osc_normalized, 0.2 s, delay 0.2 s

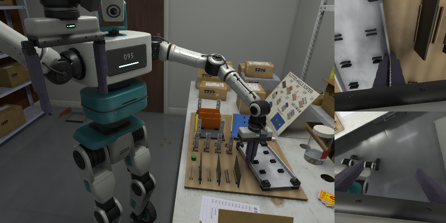R 371 -347 488, 0 0 -100, 0 -100 0, 128. L 589 282 44, 0 0 -100, -71 -70 0, 5. Base. Camera 833 -583 684, -58 69 -44, 77 64 1

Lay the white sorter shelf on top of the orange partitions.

[0.000, 0.000, 0.000, 0.000, 0.000, 0.000, -1.00, -0.032, 0.011, 0.194, 0.000, 0.000, 0.000, 1.00, 0.000, 0.000, 0.000]
